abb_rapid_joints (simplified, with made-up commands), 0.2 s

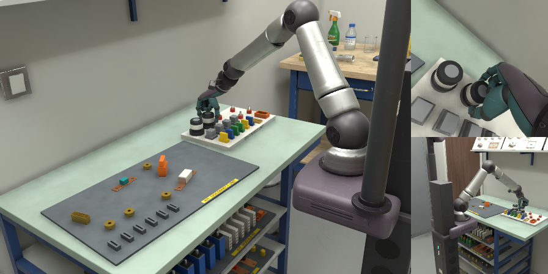R joints 26 39 10 87 19 21 -36, 649 -150 55, 0 0 -100, 100 1 0, 37, tips 13 10 124, 15 82 126, 6 43 71, -10 41 62, -22 40 56. Torso joints 657. Base. Camera -256 1037 654, 56 -72 -41, -80 -60 -4
MoveAbsJ [26.1,38.7,9.7,87.2,18.8,20.5,-36.5], v10, fine, tool0;
g_MoveTo 37.1;
Set_thumb [13.3,10.5,124.2];
Set_index [15.5,82.2,125.6];
Set_middle [6.3,43.0,70.9];
Set_ring [-9.7,40.9,61.7];
Set_little [-21.9,39.5,56.1];
Set_torso [656.9];
Set_base [0.0,0.0,0.0];

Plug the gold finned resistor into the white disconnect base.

MoveAbsJ [24.6,36.7,7.7,86.6,19.7,23.1,-36.2], v80, fine, tool0;
g_MoveTo 36.4;
Set_thumb [14.5,11.2,124.5];
Set_index [15.2,81.8,125.6];
Set_middle [6.3,43.1,74.1];
Set_ring [-9.7,40.9,63.7];
Set_little [-20.9,39.5,58.2];
Set_base [0.1,0.2,0.0];
